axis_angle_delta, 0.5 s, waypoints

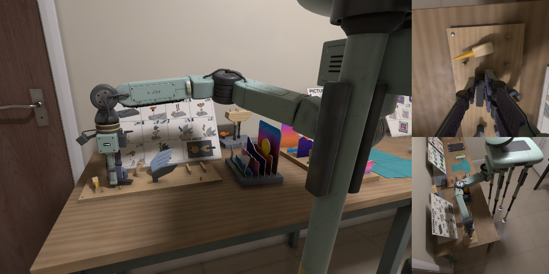R 483 555 41, -1 1 -100, 100 2 -1, 15. Base. Camera -156 398 364, 93 -19 -31, -20 -98 1

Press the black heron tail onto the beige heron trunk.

position: 5.6 -14.9 8.4; rotation: -0.19 -0.19 0.96 2.2; gripper: 0.7
base: 0.0 0.0 0.0
